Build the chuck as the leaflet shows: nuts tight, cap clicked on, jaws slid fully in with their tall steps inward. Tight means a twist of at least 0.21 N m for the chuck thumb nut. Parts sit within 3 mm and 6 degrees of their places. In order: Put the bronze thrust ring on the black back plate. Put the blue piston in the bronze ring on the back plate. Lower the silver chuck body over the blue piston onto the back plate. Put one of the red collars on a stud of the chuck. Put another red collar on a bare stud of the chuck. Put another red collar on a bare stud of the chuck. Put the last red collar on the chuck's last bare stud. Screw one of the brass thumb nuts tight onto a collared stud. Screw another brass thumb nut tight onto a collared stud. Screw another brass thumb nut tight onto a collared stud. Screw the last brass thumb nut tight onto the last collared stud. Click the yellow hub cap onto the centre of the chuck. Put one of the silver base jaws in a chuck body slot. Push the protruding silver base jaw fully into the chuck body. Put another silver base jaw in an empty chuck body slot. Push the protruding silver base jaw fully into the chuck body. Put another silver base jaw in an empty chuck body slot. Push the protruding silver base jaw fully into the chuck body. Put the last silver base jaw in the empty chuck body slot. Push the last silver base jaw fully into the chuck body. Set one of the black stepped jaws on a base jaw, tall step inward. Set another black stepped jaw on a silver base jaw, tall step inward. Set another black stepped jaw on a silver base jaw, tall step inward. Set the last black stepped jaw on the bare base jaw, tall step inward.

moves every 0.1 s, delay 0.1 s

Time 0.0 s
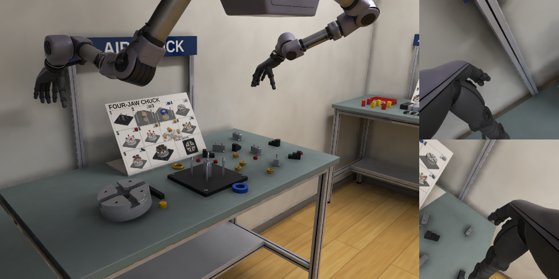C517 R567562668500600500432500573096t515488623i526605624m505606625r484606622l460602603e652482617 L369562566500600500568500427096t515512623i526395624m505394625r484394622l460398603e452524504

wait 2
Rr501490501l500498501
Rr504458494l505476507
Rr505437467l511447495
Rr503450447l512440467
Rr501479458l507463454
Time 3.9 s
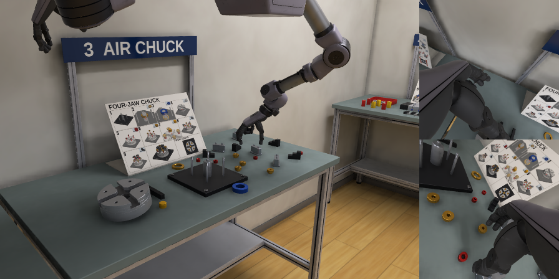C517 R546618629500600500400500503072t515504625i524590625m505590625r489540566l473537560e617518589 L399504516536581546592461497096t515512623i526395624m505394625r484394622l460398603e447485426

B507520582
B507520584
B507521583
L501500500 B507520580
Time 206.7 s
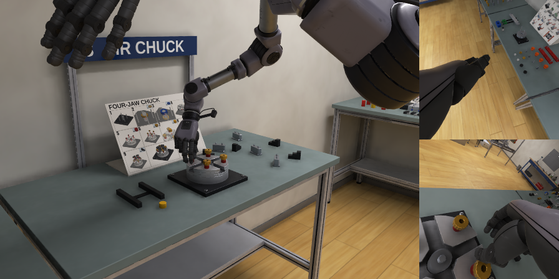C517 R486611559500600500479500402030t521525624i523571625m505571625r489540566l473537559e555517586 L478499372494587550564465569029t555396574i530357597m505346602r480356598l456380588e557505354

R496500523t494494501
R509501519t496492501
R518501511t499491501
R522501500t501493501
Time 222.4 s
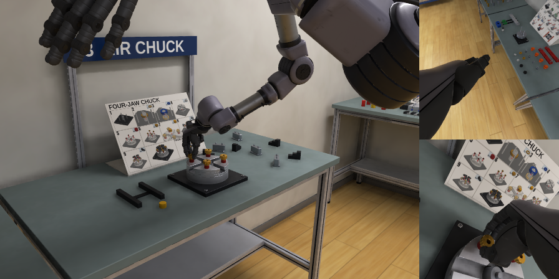C517 R487612569499600500445499583019t514529624i522563625m505563626r488543556l472540551e576529554 L477499372494587550564465569029t555396574i530357597m505346602r480356598l456380589e557505354

R505499502500515498500
R505499502500512498500
hold
Rt505531487i498481492m500482491
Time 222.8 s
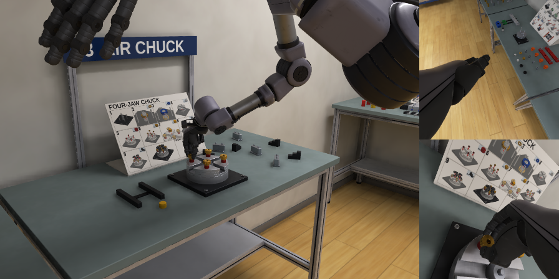C517 R487612569499600499457500590019t514529624i522563625m505564626r488543556l472540551e574531552 L477499372494587550564465569029t555396574i530357597m505346602r480356598l456380588e557505354

hold
R506499502500502499500
R506499502500509499500
R506499501500515499500
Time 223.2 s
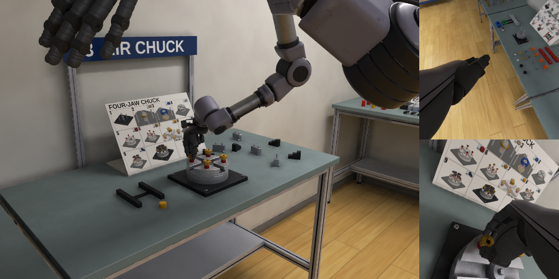C517 R487612569499600499459500591019t514529624i522563625m505563626r488543556l472540551e574531551 L477499372494587550564465569029t555396574i530357597m505346602r480356598l456380588e557505354

R506499501501513498500
hold
hold
R506499501500501499500
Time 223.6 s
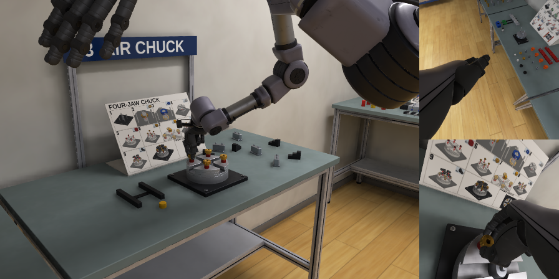C517 R487612569499600500471500596019t514529624i522563625m505563626r488543556l472540551e571532549 L477499372494587550564465569029t555396574i530357597m505346602r480356598l456380588e557505354

hold
R506499501500502499500
R506499501500509499500
R507499501500515498500 Ll500501501
R507499501500513498500 Ll500498497
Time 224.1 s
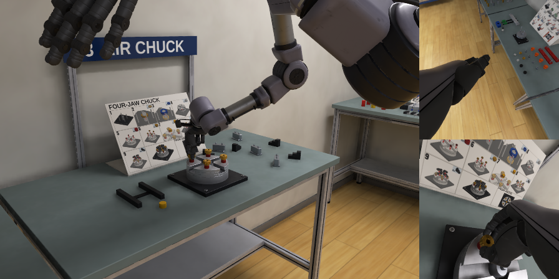C517 R487612569499600500478500598019t514529624i522563625m505563626r488543556l472540551e570533549 L477499372494587550564465569029t555396574i530357597m505346602r480356598l456380588e557505354

hold
hold
R507500500500509499500t506532487
R507500500500516499500
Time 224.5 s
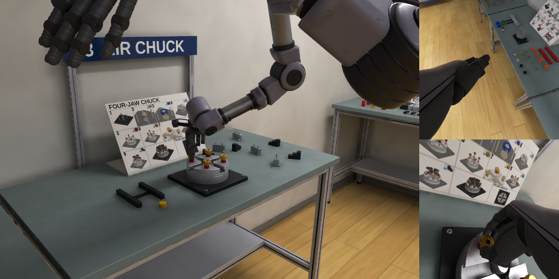C517 R487612569499600500486500599019t514529624i522563625m505563626r488543556l472540551e568534547 L477499372494587550564465569029t555396574i530357597m505346602r480356598l456380589e557505354

R507500500499514498500
hold
hold
R508500499500509498500t508532486
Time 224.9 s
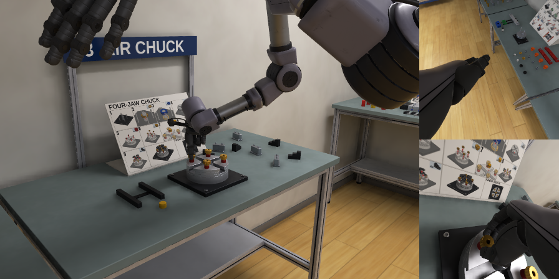C517 R487612570499600500500500600019t513529624i522562625m505563626r488543556l472540551e565535546 L477499372494587550564465569029t555396574i530357597m505346602r480356598l456380588e557505354

R508500498500516498500
R507500498500513498500
R508500498
Rt503530487m500481490
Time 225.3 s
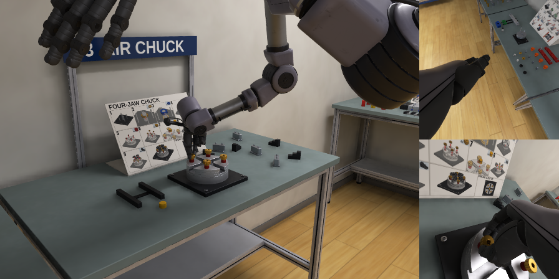C517 R487612570499600500513500599018t517530623i522562625m505564626r488543556l472540551e562536545 L477499372494587550564465569029t555396574i530357597m505346602r480356598l456380588e557505354

hold
R508500498499503498500t502532486i498480492m500480490
R508500498499510498500t503533485
R508500498500516499500i498479491m500479489
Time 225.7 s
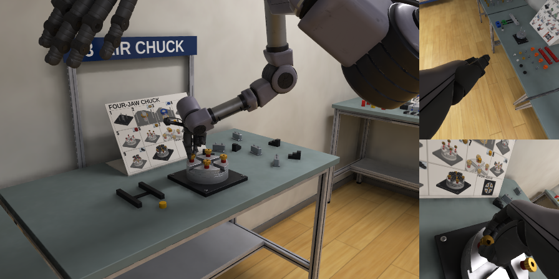C517 R487612570499600500516500599018t517530623i522562625m505564626r488543556l472540551e561536545 L477499372494587550564465569029t555396574i530357597m505346602r480356598l456380588e557505354

R508500497500513498500t503533485
hold
Rt504535483i498481492m500480490
R509500497
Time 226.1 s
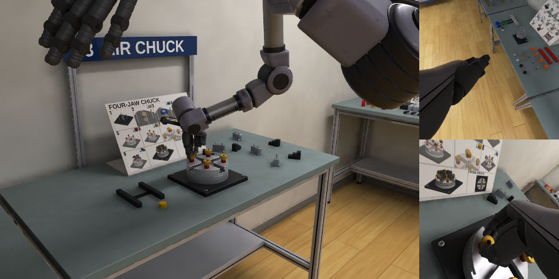C517 R487612570499600500528500596018t515530623i522562625m505564626r488543556l472540551e558536545 L477499372494587550564465569029t555396574i530357597m505346602r480356598l456380588e557505354

R509500497499503499500 Ll500501501
R509500497499509499500 Ll500498497
R509500497499515498500
R509500496500513497500
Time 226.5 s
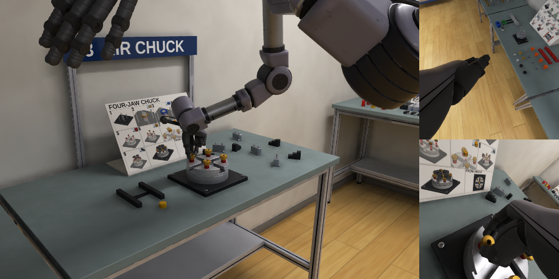C517 R487612570498600500535500594018t515530623i522562625m505565626r488543556l472540551e557536545 L477499372494586550564465569029t555396574i530357597m505346602r480356598l456381589e557505354

hold
hold
R506501498499501499500i498478491m500483491
hold
hold
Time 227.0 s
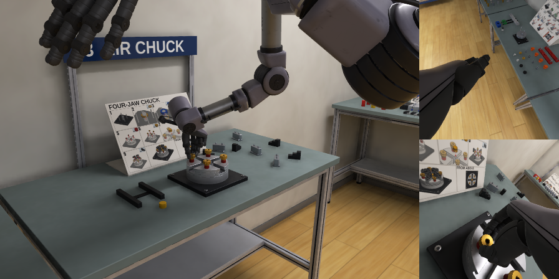C517 R488612569499600501543500590018t516530623i522564625m505563625r488543556l472540551e555537545 L477499372494587550564465569029t555396574i530357597m505346602r480356598l456380588e557505354

R505501497499508499500
R505501497499515499500
R505501497499513498500
hold
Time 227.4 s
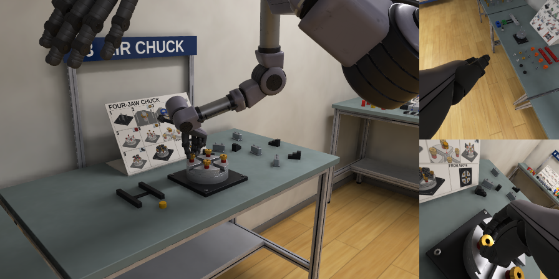C517 R487612570499600501554500584018t514530623i522563625m505563625r488543556l472540551e551537545 L477499372494587550564465569029t555396574i530357597m505346602r480356598l456380588e557505354

hold
R505501496499509499500
R505501496499516499500
R505501496498513499500
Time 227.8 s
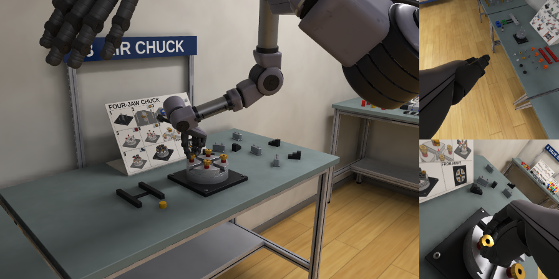C517 R487612570499600501561499579019t513530623i522563625m505563625r488543556l472540551e550537545 L477499372494586550564465569029t555396574i530357597m505346602r480356598l456380588e557505354

R506501495498506499500
hold
Ll500501501
R505501495499502498500t509536483m500482492 Ll500498497
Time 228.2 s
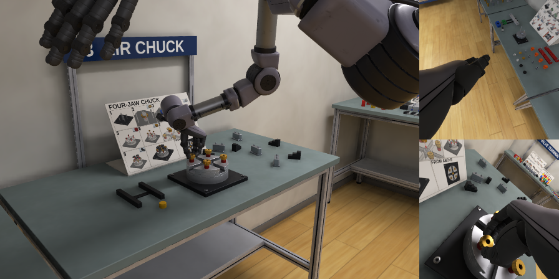C517 R487612570499600501567500575019t511530623i522563625m505564625r488543556l472540551e548537546 L477499372494586550564465569029t555396574i530357597m505346602r480356598l456380588e557505354

R505501495499509499500
R505501495499516499500
R505501495498513499500t511536483
R503500496m500485493
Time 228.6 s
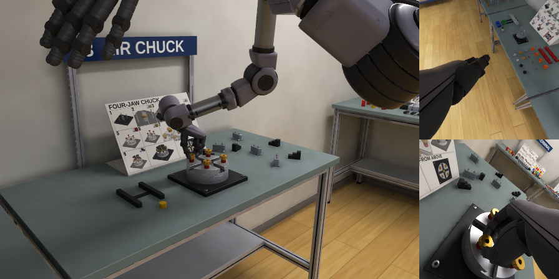C517 R488612569500600501576500565017t513530623i522564625m505560624r488543556l472540551e546537547 L477499372494587550564465569029t555396574i530357597m505346602r480356598l456380589e557505354

Ri498477491m500488495
hold
Rt506528489i498482493m500492496
Rt502510497i499494498m500497498
Rt500499500i500500499m500501500
Ri500501500
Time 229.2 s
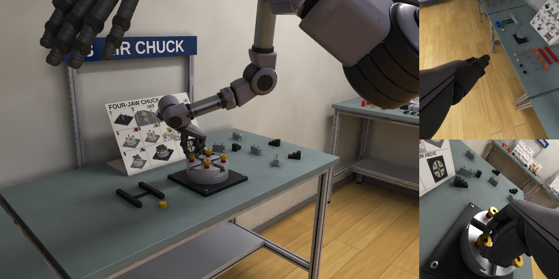C517 R488612569500600500577500564020t514529623i522566625m505561624r488543556l472540551e545537547 L477499372494587550564465569029t555396574i530357597m505346602r480356598l456380588e557505354

Rt500499500m500501500
hold
Rt500497500i500501500m500503500
R500500500t500494500i501505499m500508500r500499503l500499502
Rt500492501i501510500m500511501r500497506l501498505
